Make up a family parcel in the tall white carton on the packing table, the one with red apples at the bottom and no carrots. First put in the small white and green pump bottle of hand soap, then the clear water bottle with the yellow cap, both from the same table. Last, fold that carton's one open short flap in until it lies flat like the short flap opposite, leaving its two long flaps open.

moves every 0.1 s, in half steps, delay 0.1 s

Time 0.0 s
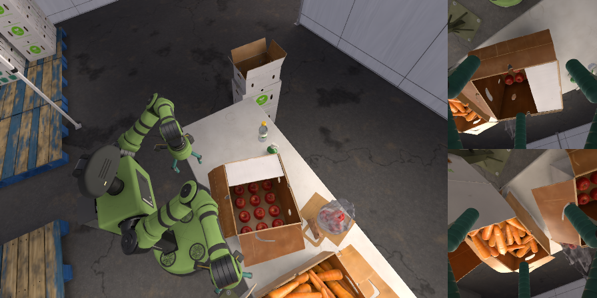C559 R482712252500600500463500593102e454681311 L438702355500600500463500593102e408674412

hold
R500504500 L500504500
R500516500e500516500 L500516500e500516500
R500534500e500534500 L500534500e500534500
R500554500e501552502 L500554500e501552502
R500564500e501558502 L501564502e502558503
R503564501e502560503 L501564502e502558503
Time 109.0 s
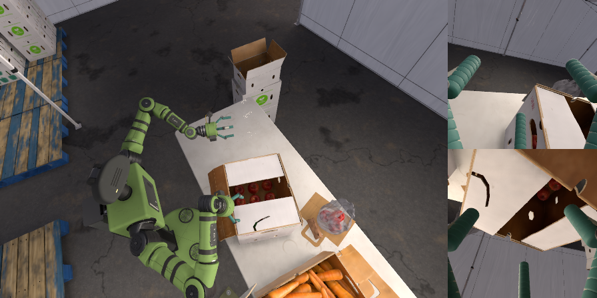C559 R486744316538591518410532528102e456714240 L486737424599500513508421439102e371716450

R500500500
hold
hold
hold
hold
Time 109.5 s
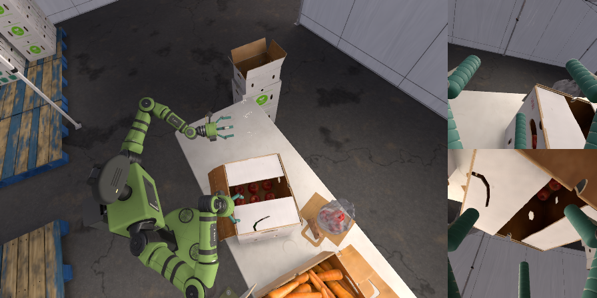C559 R486744316538591518410532528102e456714240 L486737424599500513508421439102e371716450

hold
hold
hold
hold
hold
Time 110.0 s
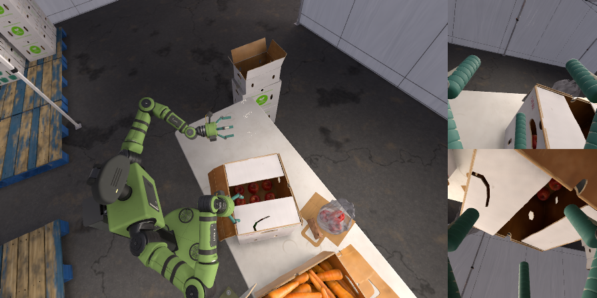C559 R486744316538591518410532528102e456714240 L486737424599500513508421439102e371716450

hold
hold
hold
hold
hold
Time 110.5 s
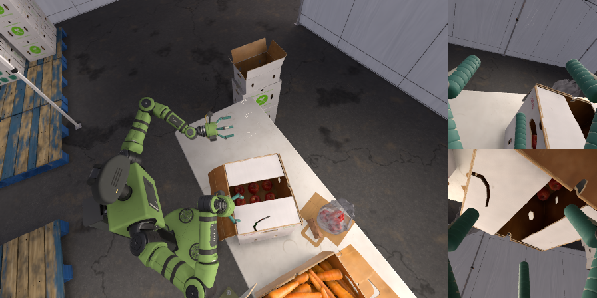C559 R486744316538591518410532528102e456714240 L486737424599500513508421439102e371716450

done
